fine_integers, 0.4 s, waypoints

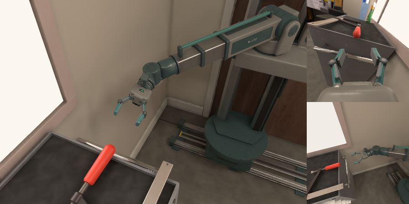R 766 -394 33, 99 4 -10, 7 -96 29, 71. Camera 1261 -77 669, -66 -29 -70, -41 91 0
76604,-39406,3277,21799,3658,19855,7058

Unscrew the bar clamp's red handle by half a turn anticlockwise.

81190,-38955,2873,22651,61,21715,7057
